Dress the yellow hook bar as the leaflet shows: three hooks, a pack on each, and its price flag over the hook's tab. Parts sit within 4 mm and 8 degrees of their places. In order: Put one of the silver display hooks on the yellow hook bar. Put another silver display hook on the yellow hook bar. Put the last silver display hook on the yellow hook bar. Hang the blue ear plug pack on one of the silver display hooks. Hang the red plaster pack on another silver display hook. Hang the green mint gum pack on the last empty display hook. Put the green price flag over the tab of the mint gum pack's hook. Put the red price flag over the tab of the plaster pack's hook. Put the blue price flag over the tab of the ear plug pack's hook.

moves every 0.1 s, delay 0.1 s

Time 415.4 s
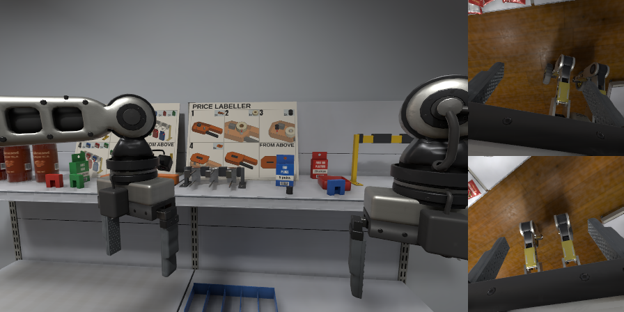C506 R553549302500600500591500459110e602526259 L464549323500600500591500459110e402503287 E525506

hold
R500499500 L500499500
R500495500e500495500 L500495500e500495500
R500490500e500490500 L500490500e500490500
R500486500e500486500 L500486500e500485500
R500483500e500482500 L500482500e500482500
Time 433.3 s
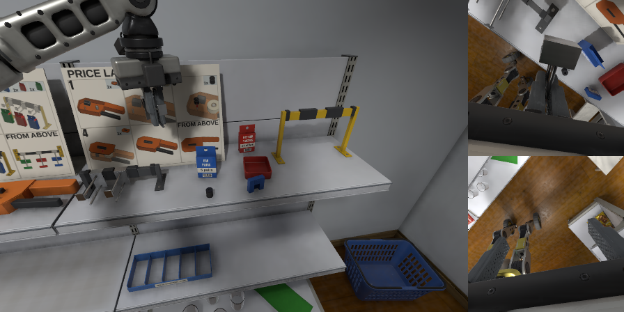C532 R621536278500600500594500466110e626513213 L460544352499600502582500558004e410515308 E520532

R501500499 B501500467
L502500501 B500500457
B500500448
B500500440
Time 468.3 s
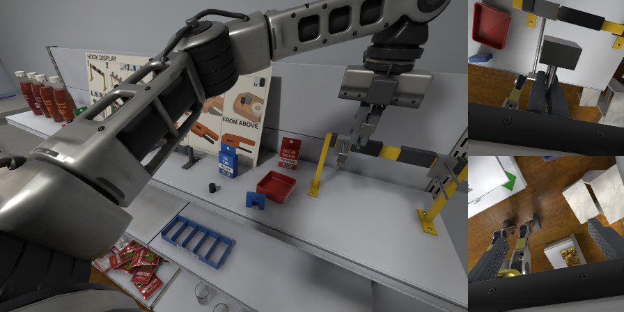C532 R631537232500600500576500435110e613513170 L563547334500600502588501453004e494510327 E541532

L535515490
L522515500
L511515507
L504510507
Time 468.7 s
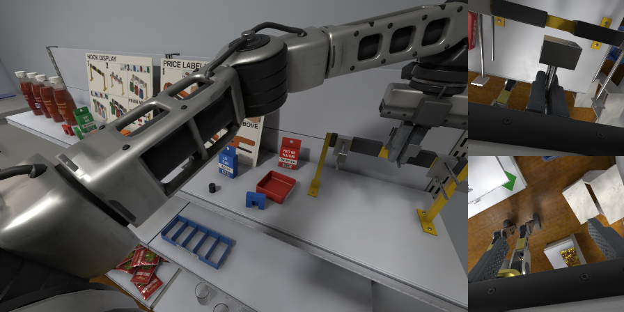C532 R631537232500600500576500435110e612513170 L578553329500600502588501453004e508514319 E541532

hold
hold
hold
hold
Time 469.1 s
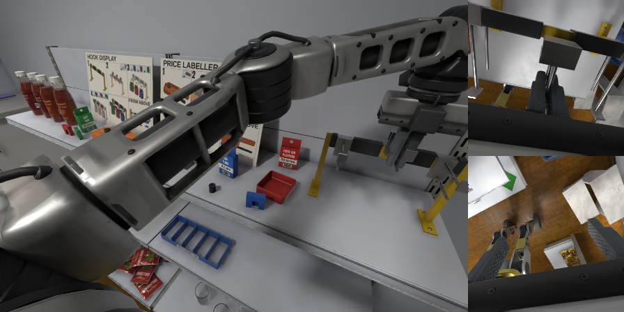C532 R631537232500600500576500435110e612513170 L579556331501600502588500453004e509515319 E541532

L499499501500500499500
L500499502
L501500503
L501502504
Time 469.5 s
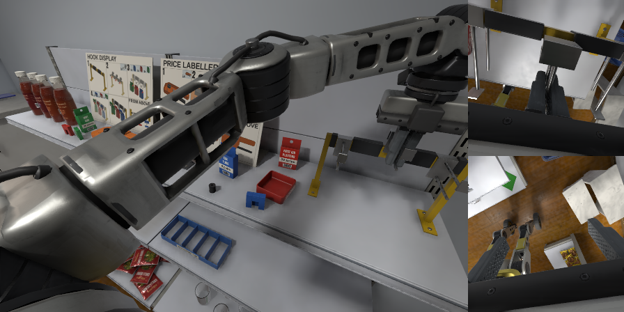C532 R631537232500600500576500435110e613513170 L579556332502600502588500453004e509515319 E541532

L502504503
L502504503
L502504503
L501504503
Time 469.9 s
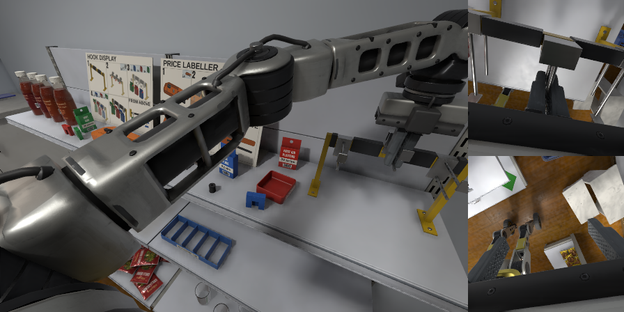C532 R631537232500600500576500435110e612513170 L580557333501600502588500453004e510516318 E541532

L501504502
L501505502
L501506502
L501507503
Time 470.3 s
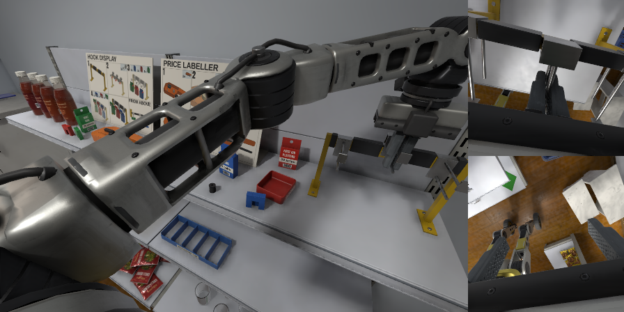C532 R631537232500600500576500435110e613513170 L581559334501600502588500453004e510517319 E541532

L501507503
L500506503
L500506503
L500506502
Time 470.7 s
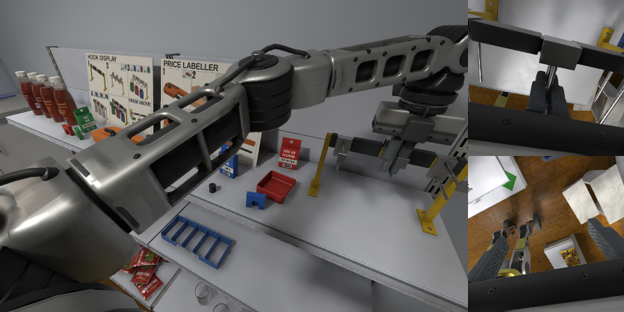C532 R631537232500600500576500435110e613513170 L581562334501600502588500453004e510519319 E541532

L500506502
L500506502
L500505502
L500505501
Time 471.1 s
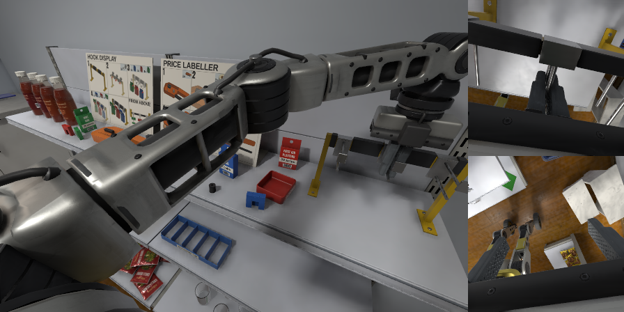C532 R631537232500600500576500435110e613513170 L580564334501600502588500453004e510520320 E541532

hold
L500502501
hold
hold
L500500501500500500518
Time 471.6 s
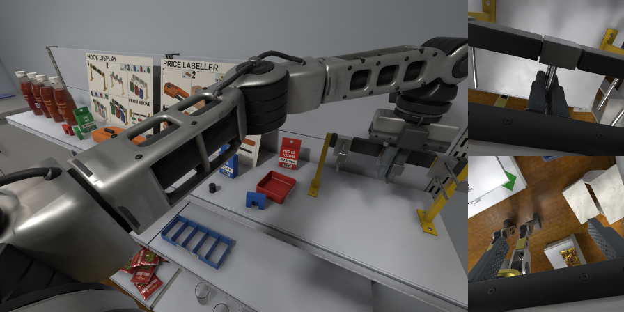C532 R631537232500600500576500435110e613513170 L580565334501600502588500453004e509520320 E541532

hold
L499499500
L499499500
L500498500
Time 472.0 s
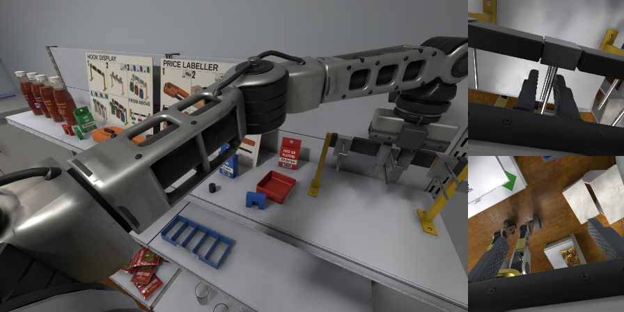C532 R631537232500600500576500435110e612513170 L580565334501600502588500453022e509520321 E541532

L501490500e503493496
L502479499e505488492
L501468499e506483488
L500462499e508483486
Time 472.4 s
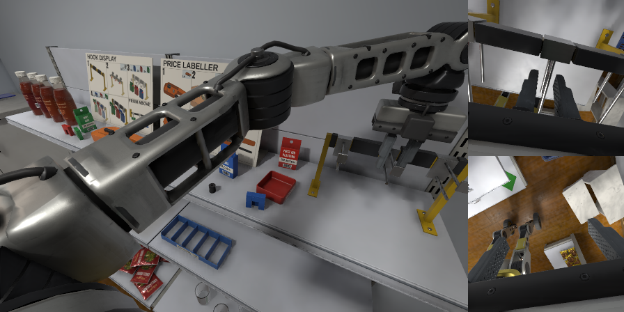C532 R631537232500600500576500435110e613513170 L581559334502600502588500453022e510518319 E541532

L499467500e507485487
L499477500
L500489500
hold
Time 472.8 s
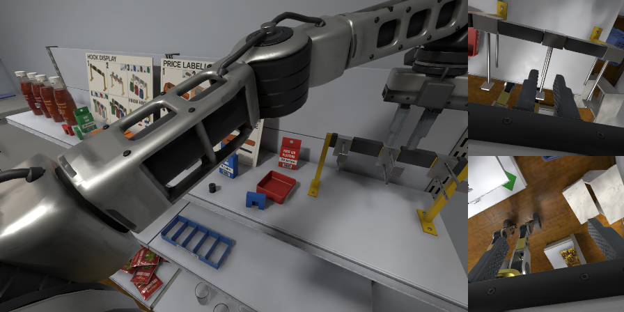C532 R631537232500600500576500435110e613513170 L580546334502600502588499453022e513511314 E541532

L500500500
hold
L498500501500500500540
L488500506500500500540
L475500513500501500532
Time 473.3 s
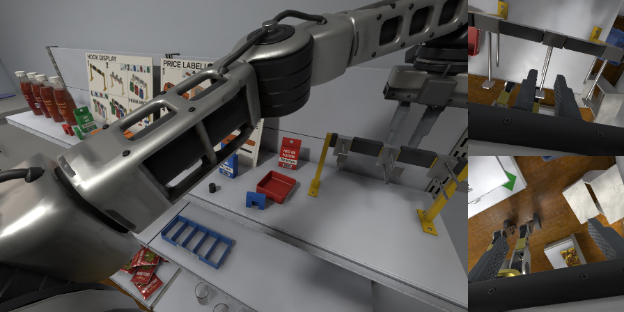C532 R631537232500600500576500435110e612513170 L580546334501600502588500453040e513511313 E541532

L462501520500502500500
L454502524499503500500e453500533
L452505524499503501500e450501528
L452507524499503501500
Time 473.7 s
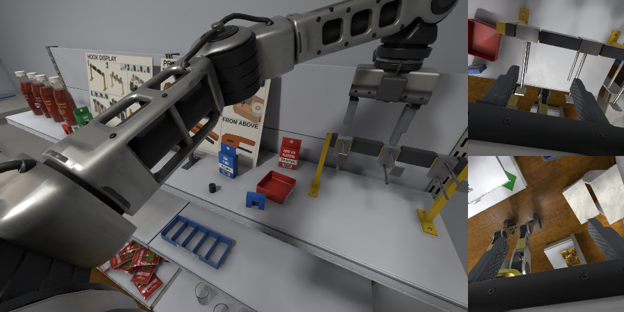C532 R631537232500600500576500435110e613513170 L566546341502600502587500450072e496511326 E541532

L451510524499503501500
L451512524499503501500
L452511525499503501500
L454510525500503501500e459508508
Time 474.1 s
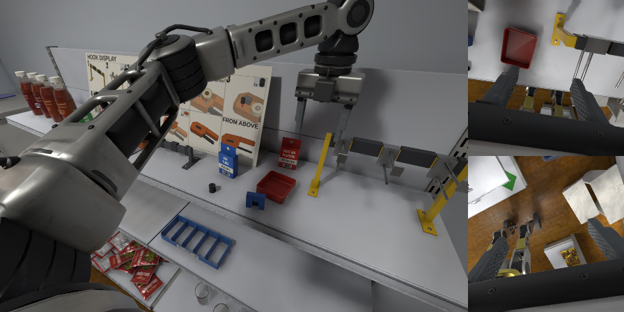C532 R631537232500600500576500435110e613513170 L545551352501600501585500447072e476514335 E541532

L453509524500503501500e459506505
L452508522500503500500e459507503
L451508523499503500500e460509500
L450510523499503501500e462510498
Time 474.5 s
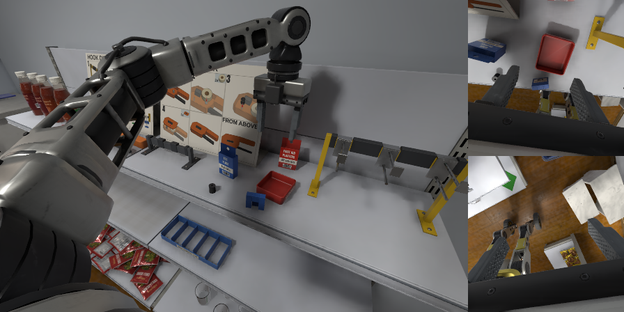C532 R631537232500600500576500435110e612513170 L524555362501600501582500443072e458518338 E541532

L451511523500503501500e466509497
L455512522500503501500
L465511517
L476509512500501501500
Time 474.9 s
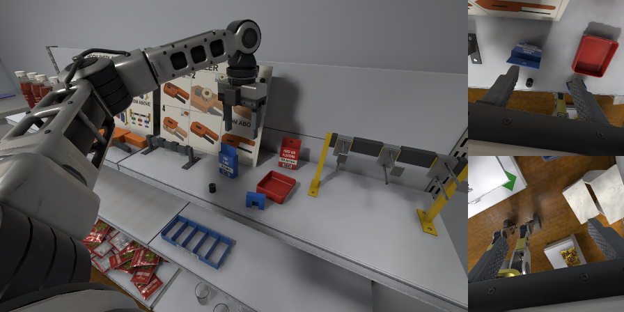C532 R631537232500600500576500435110e613513170 L504559372500600500579500439072e443522337 E541532

L488505506
L496501502500500500500
hold
hold
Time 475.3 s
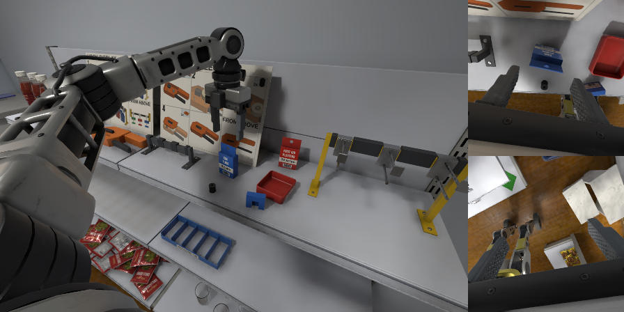C532 R631537232500600500576500435110e613513170 L497562375500600500579500438072e439524336 E541532

L500510500
L500521499500501500500
L499528499
L499529499
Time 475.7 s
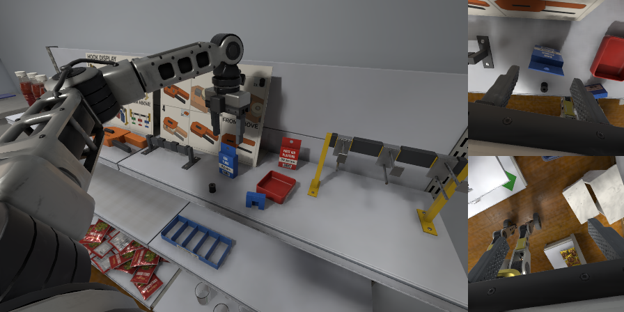C532 R631537232500600500576500435110e612513170 L497566375500600500578500438072e438525336 E541532

L499527499
L500521500
L501513501
L501506501
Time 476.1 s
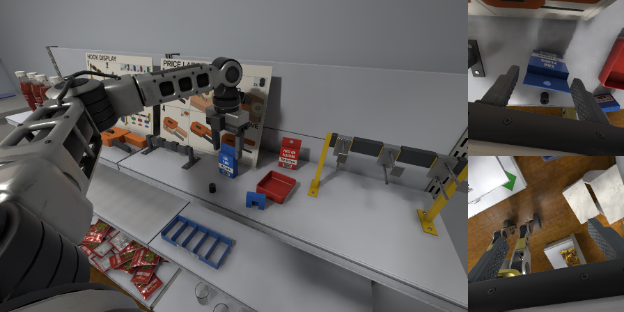C532 R631537232500600500576500435110e613513170 L497577374500600500578500437072e436529336 E541532

L501502500
hold
hold
L500500500500500500477
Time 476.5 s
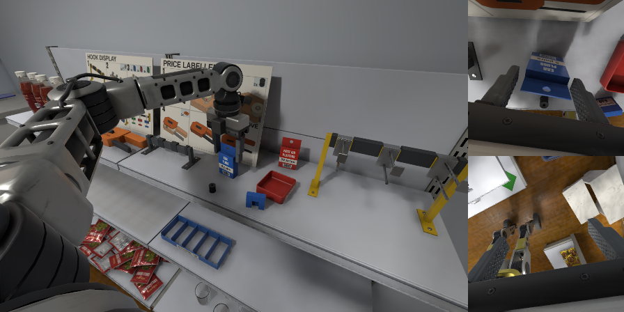C532 R631537232500600500576500435110e613513170 L497579374500600500578500437072e436530336 E541532

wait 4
L500500500500500500493
hold
hold
L500489500
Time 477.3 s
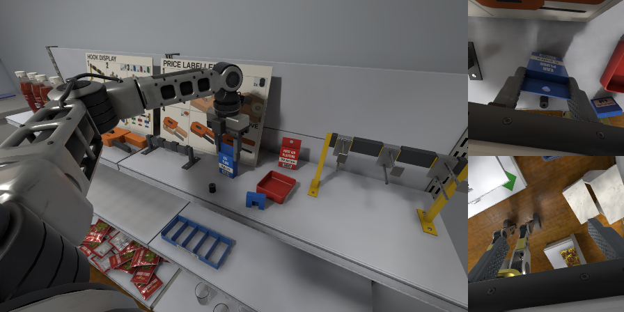C532 R631537232500600500576500435110e613513170 L497579374500600500578500437055e436530336 E541532

L501477499
L504470494500498500500e504486500
L507472488500496500500
L513480476500493500500
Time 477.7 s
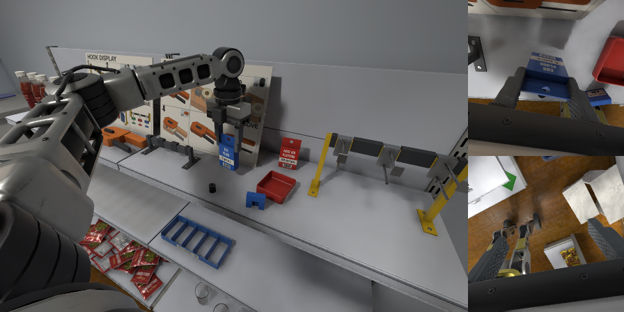C532 R631537232500600500576500435110e613513170 L498569373500600500579500439055e437527336 E541532

L519489465500490500500
L523494458500488500500
L524496456500487500500
L524496456499486500500
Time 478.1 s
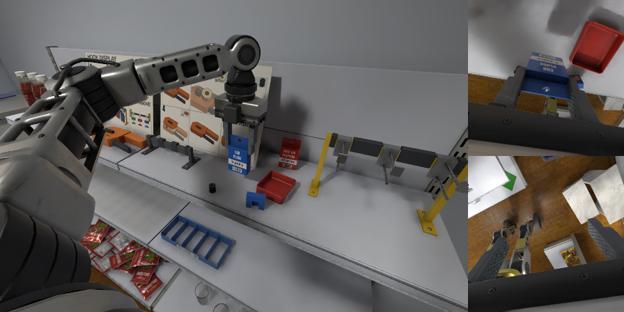C532 R631537232500600500576500435110e613513170 L506565358500600501588501452055e438524336 E541532

L524495456499486500500e514490502
L523496457500487500500
L522497460500488500500
L517498468499490499500
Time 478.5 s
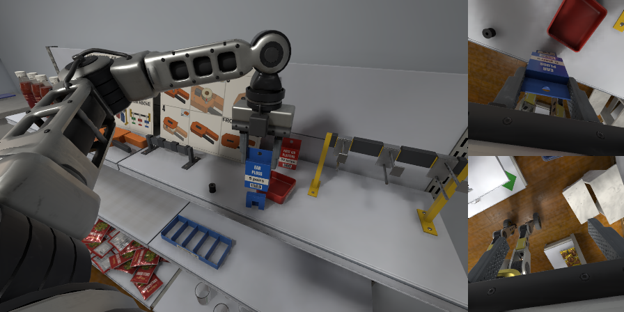C532 R631537232500600500576500435110e612513170 L516563339499600501595501470055e444521337 E541532

L512500477499493499500
L506501488
L502500496500499500500
hold
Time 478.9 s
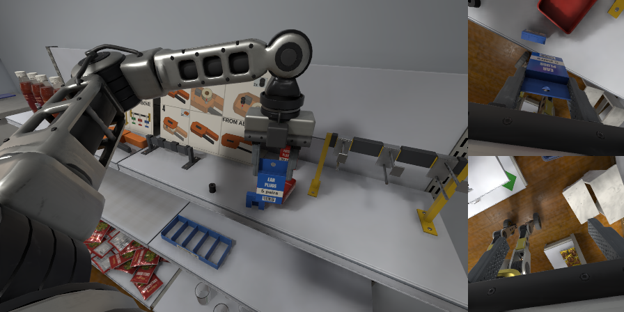C532 R631537232500600500576500435110e612513170 L521563331500600500598500478055e450519338 E541532

L500500501
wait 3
L500500501
hold
hold
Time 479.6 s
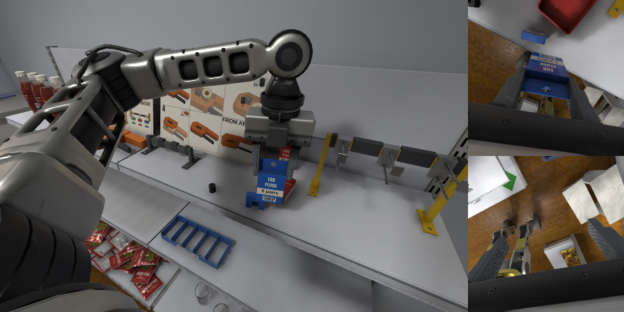C532 R631537232500600500576500435110e613513170 L521563331500600500598500478055e450519338 E541532

hold
B500500496
B500500486
B500500471
R501500499 L501500499 B500500456
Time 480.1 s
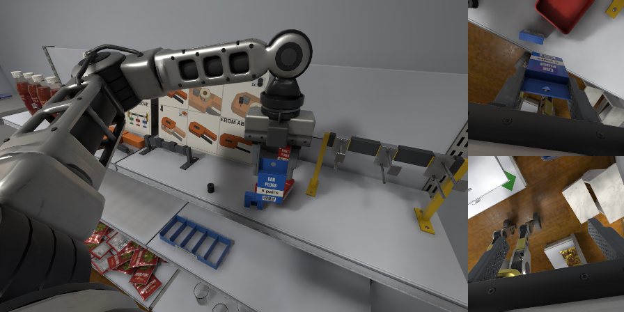C532 R631537232500600500576500435110e613513170 L521563331500600500598500478055e450519337 E541532

R501500498 L502500499 B500500444
B500500435
R500500499 B500500429
B500500428
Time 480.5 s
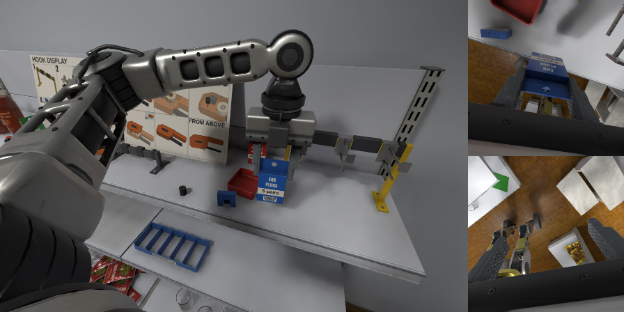C532 R631537232500600500576500435110e612513170 L521563331500600500598500478055e450519338 E541532

B500500430
B500500435
B500500444
B500500456
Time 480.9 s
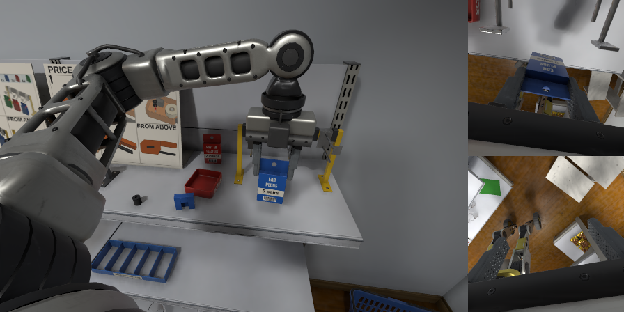C532 R631537232500600500576500435110e612513170 L521563331500600500598500478055e450519338 E541532

B500500469
R499500501 L499500500 B500500484
R499500502 L498500500
hold
